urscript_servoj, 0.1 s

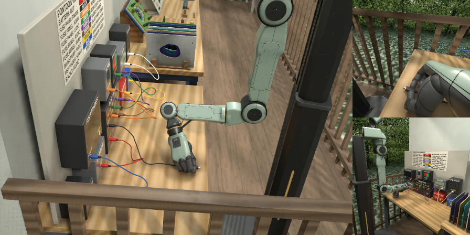R joints -11 -6 94 40 -111 -72, 260 162 -1, -47 -9 -88, -18 98 0, 1, tips 22 41 128, 25 68 130, 8 52 86, -13 49 77. Torso joints 693. Base. Camera 80 1264 964, 20 -82 -54, -96 -28 6
servoj([-0.1970, -0.1041, 1.6419, 0.7019, -1.9348, -1.2638])
rq_move(253)
set_thumb([0.022, 0.041, 0.128])
set_index([0.025, 0.068, 0.130])
set_middle([0.008, 0.052, 0.086])
set_ring([-0.013, 0.049, 0.077])
set_torso([0.693])
set_base([0.000, 0.000, 0.0000])

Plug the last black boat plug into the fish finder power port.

rq_move(255)
set_thumb([0.023, 0.047, 0.126])
set_index([0.025, 0.062, 0.128])
set_middle([0.008, 0.052, 0.082])
set_ring([-0.013, 0.049, 0.074])
set_base([0.000, 0.000, -0.0001])
